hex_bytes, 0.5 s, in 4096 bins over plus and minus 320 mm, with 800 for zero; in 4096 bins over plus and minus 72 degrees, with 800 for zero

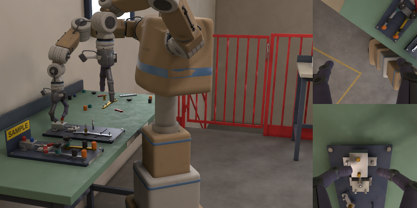R -447 560 1711, 0 100 -1, 33 1 94, 43, tips 0 -31 130, 0 29 130. L -168 321 1275, 0 100 0, -34 0 94, 126, tips 0 75 146, 0 -74 147. Base. Camera 1472, 0 27 96, 100 0 0

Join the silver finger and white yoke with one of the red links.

89AB277E47F3807AD0A748008008008008008008008097FD800800800000800800800800800800800800800
